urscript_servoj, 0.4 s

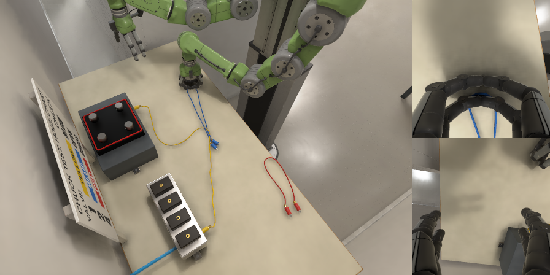R joints 36 -31 95 53 108 161 -18, 377 -417 186, 0 0 -100, 0 100 0, 126, tips 18 -74 147, 18 74 147, -18 74 147, -18 -74 147. L joints -72 14 5 86 131 133 169, 217 -217 -1, 0 0 -100, -83 55 0, 0, tips 18 8 130, 18 -4 131, -18 -5 131, -18 6 131. Torso joints 779. Base. Camera 700 440 895, -34 -38 -86, -76 65 1
servoj([0.6333, -0.5435, 1.6620, 0.9306, 1.8900, 2.8140, -0.3139]) # right
rq_move(0) # right
set_thumb([0.018, -0.074, 0.147]) # right
set_index([0.018, 0.074, 0.147]) # right
set_middle([-0.018, 0.074, 0.147]) # right
set_ring([-0.018, -0.074, 0.147]) # right
servoj([-1.2496, 0.2464, 0.0929, 1.4976, 2.2930, 2.3187, 2.9520]) # left
rq_move(255) # left
set_thumb([0.018, 0.008, 0.130]) # left
set_index([0.018, -0.004, 0.131]) # left
set_middle([-0.018, -0.005, 0.131]) # left
set_ring([-0.018, 0.006, 0.131]) # left
set_torso([0.779])
set_base([0.000, 0.000, 0.0000])

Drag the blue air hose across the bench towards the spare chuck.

servoj([0.6331, -0.5448, 1.6630, 0.9310, 1.8898, 2.8143, -0.3140]) # right
servoj([-1.2465, 0.2562, 0.0908, 1.4879, 2.2976, 2.3131, 2.9524]) # left
set_thumb([0.018, 0.004, 0.128]) # left
set_index([0.018, 0.001, 0.127]) # left
set_middle([-0.018, 0.002, 0.128]) # left
set_ring([-0.018, -0.001, 0.128]) # left
